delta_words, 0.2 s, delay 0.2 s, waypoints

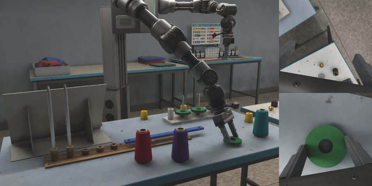R 399 460 1099, 35 89 -29, -63 0 -77, 71. L 571 157 1763, 0 100 0, 35 0 94, 110. Camera 485, 0 22 98, 100 2 0

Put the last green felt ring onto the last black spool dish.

R right 1 up 39 tipaway 0 close 3 L left 1 up 1 tipaway 0
